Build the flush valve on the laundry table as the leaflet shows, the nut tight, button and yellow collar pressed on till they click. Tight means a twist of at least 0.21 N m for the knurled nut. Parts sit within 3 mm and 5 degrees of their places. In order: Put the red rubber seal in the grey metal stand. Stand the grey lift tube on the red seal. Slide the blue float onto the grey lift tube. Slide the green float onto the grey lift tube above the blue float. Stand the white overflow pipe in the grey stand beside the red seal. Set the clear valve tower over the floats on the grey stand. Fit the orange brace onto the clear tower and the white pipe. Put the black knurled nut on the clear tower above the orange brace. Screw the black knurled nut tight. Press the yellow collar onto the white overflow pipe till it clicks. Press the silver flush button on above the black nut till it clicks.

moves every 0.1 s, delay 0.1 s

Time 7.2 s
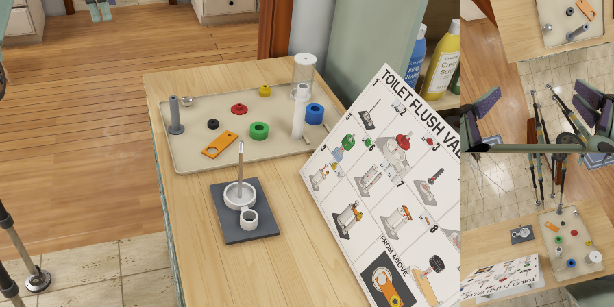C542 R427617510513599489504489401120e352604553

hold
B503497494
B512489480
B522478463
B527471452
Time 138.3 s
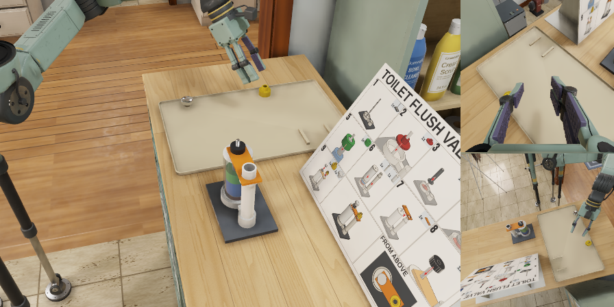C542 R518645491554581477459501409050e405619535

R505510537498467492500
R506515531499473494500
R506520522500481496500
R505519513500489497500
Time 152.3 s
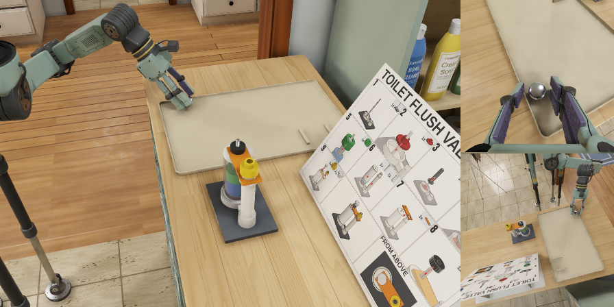C542 R473668495561579489483500402048e370668541

hold
hold
hold
hold
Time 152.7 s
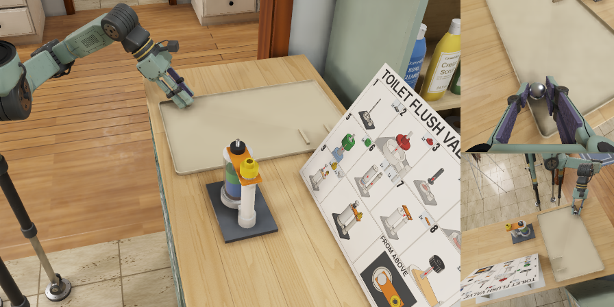C542 R473668495561579489483500402031e370668541

hold
hold
hold
R500490499
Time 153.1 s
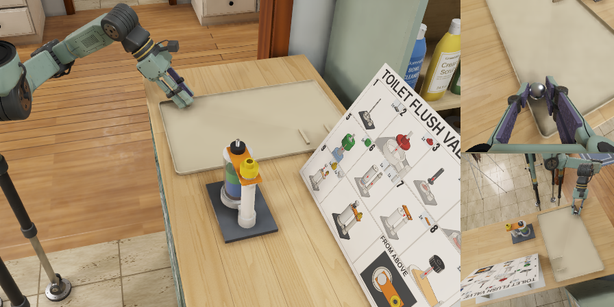C542 R473668495561579489483500402030e370668541

R501479496
R506471484499501501500
R512469471
R516472461498502500500
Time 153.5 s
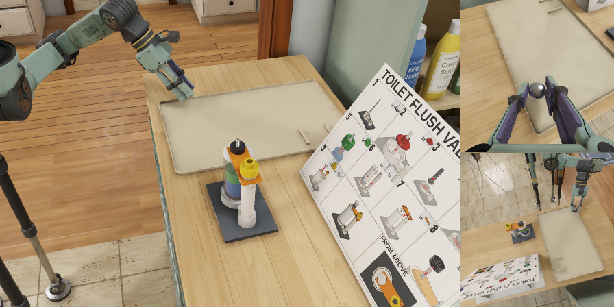C542 R475658490560579488482499402030e375661543

R518475455497503500500
R519476452497503500500
R519477452498503500500
R519478454497503500500
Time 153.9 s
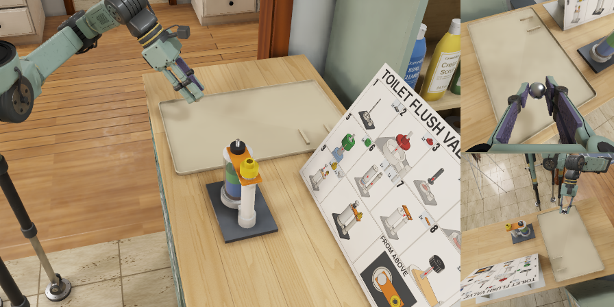C542 R482647470559579484478496402030e395646542

R519476452497503500500
R519477453497503500500e544476478
R518477453497503500500
R519477453497503500500
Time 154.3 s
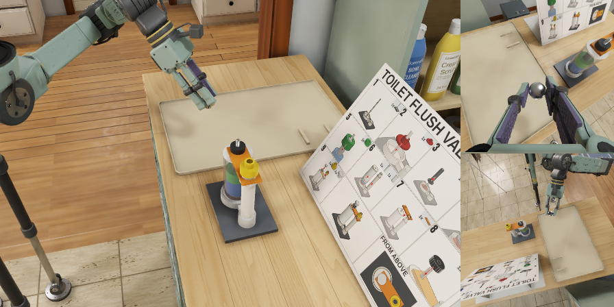C542 R491637450557579478474492404030e415634534

R519477453498503500500
R519477453498503500500
R519478454497503500500
R518478455497503500500
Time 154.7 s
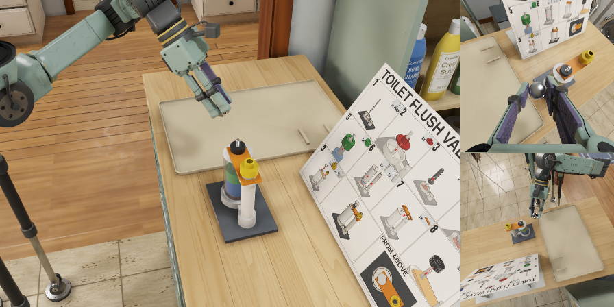C542 R499627429555579473470489405030e431622520

R517480458497503500500e525486467
R513490467e519493474
R510501476498501499500
R506509487
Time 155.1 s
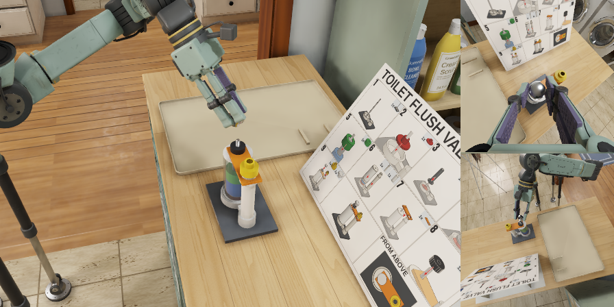C542 R505621412553578469467485407030e442615506

R502512496
R500509499
hold
R500501500
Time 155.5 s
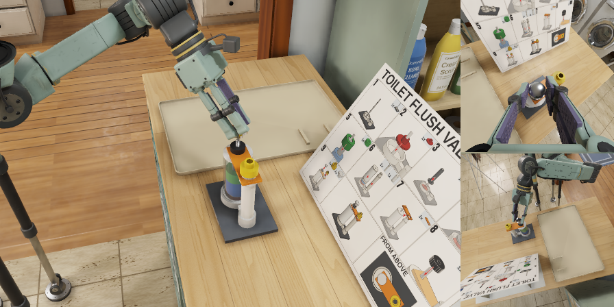C542 R506625410554578468467484407030e443617505

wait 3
R500501501
R500504501
R500505501500500501500
R500504500
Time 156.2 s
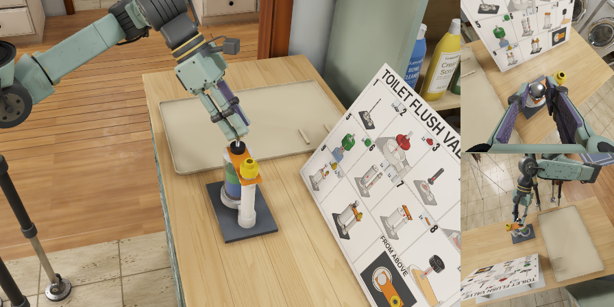C542 R506626410554578468467485407030e443618505

hold
R499501499
R499501499
R500501499
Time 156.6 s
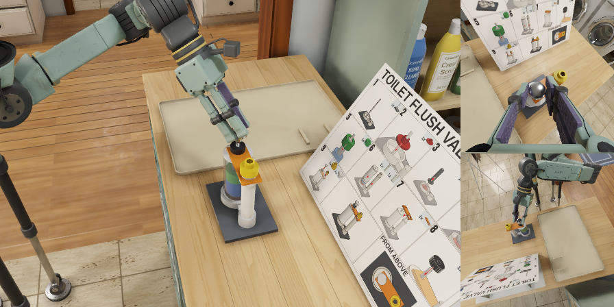C542 R506627410553578468467484407030e443618505

R500501499501500500500
R500501499502500499500
R499501498504500498500
R499501498507500497500
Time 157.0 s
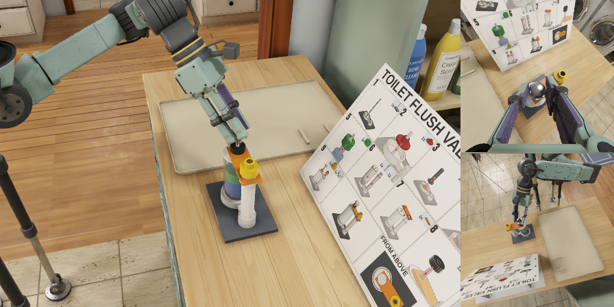C542 R506627410554578469467487407030e444618505

R499502498508500497500
R500503499508500497500
R500504499506500498500
R499505500
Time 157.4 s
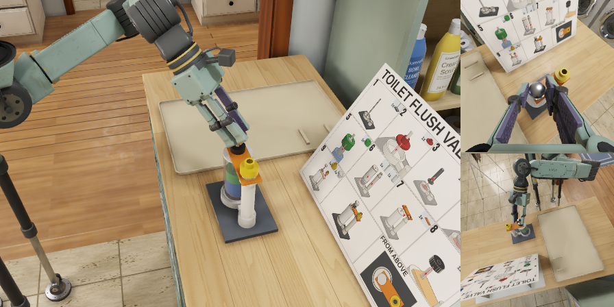C542 R506628409558579478466499406030e444613502

R500504500501500500500
hold
R500502500
R500500500
R500499500
hold
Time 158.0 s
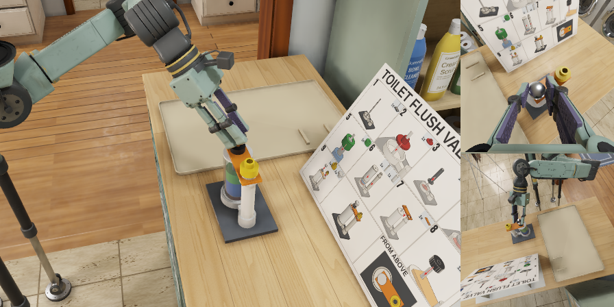C542 R506629409558579479466500406030e444613502

hold
R500499500500500500514
R500499500500500500511
hold
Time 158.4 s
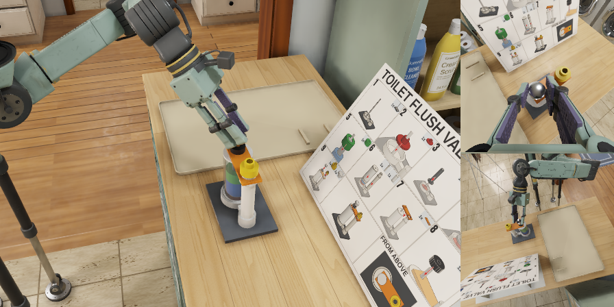C542 R506629409558579479466500406033e444612502

hold
hold
hold
R497496501
R491488503
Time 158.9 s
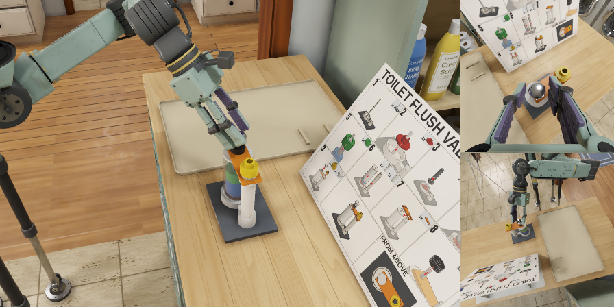C542 R506629409558579479466500406042e444612502

R484478506500500500534
R478470508
R475466509
R475466509
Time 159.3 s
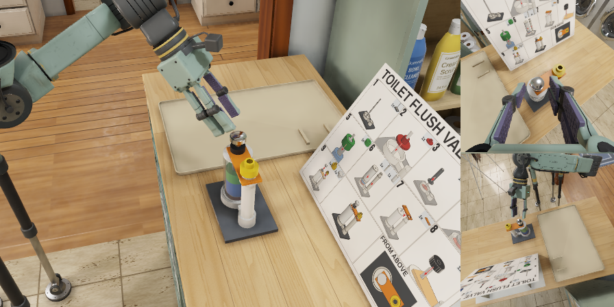C542 R500620411558579479466500406047e441608503

R480473507e493489501
R486481505
R492489503
hold
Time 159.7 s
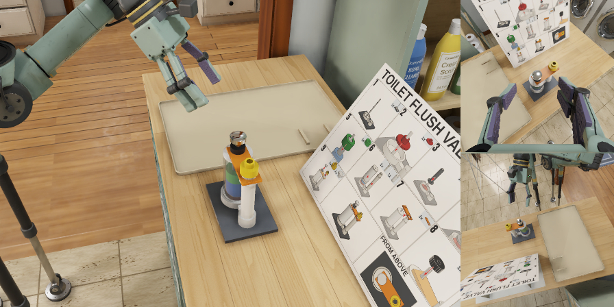C542 R491608414558579479466500406076e437603504

hold
hold
hold
hold
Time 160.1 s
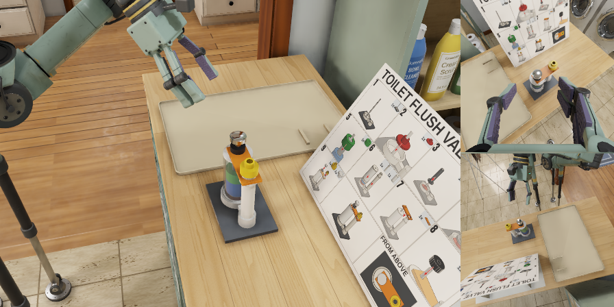C542 R490607414558579479466500406075e436602504

hold
hold
hold
hold
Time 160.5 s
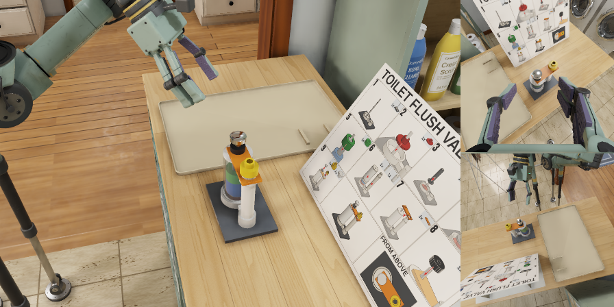C542 R490607414558579479466500406075e437602504

hold
hold
hold
hold
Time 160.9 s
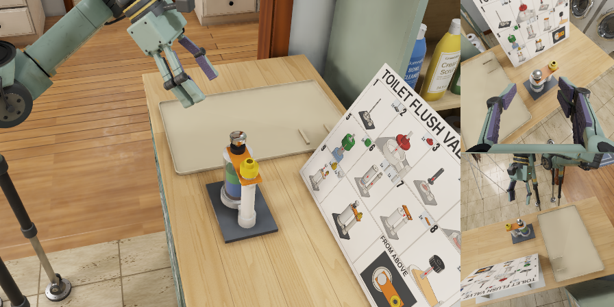C542 R490607414558579479466500406075e437602504

done
